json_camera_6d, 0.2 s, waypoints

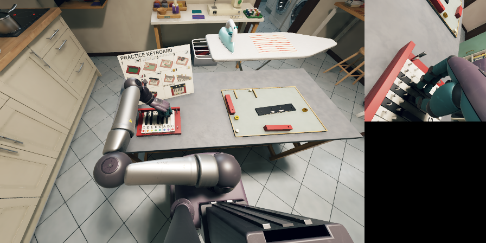R -105 -37 713, 0 65 76, 100 -4 3, 13, tips 15 33 125, 23 60 126, 7 61 126, -10 40 65, -22 39 59. Base. Head -4 60. Camera 665, 0 -50 -87
{"arm": {"position": [-0.105, -0.037, 0.713], "rotation": [-0.049, -0.759, 0.649, 0.999, -0.038, 0.030], "gripper": 0.013, "thumb": [0.015, 0.033, 0.125], "index": [0.023, 0.060, 0.126], "middle": [0.007, 0.061, 0.126], "ring": [-0.010, 0.040, 0.065], "little": [-0.022, 0.039, 0.059]}, "base": [0.000, 0.000, 0.000], "head": [-0.077, 1.048]}

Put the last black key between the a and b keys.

{"arm": {"position": [-0.105, -0.038, 0.713], "rotation": [-0.048, -0.760, 0.648, 0.999, -0.038, 0.030], "gripper": 0.013, "thumb": [0.014, 0.032, 0.125], "index": [0.023, 0.061, 0.125], "middle": [0.007, 0.061, 0.126], "ring": [-0.010, 0.040, 0.066], "little": [-0.021, 0.039, 0.059]}, "base": [0.000, 0.000, 0.000], "head": [-0.078, 1.048]}
